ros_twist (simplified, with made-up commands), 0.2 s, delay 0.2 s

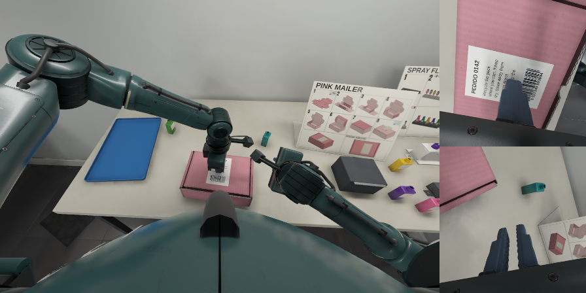R 405 -175 152, 70 -10 -71, 66 -27 70, 12. L 420 3 98, 0 0 -100, -99 15 0, 0. Base. Head 0 50. Camera 106 0 592, 64 0 -77, 0 -100 0

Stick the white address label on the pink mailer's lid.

right_twist: {linear: {x: 0.000, y: 0.000, z: 0.000}, angular: {x: 0.00, y: 0.00, z: 0.00}}
right_gripper: {position: 0.012}
left_twist: {linear: {x: -0.001, y: 0.001, z: -0.029}, angular: {x: 0.00, y: 0.00, z: 0.00}}
left_gripper: {position: 0.000}
cmd_vel: {linear: {x: 0.000, y: 0.000}, angular: {z: 0.00}}
head: {pan: 0.00, tilt: 0.00}
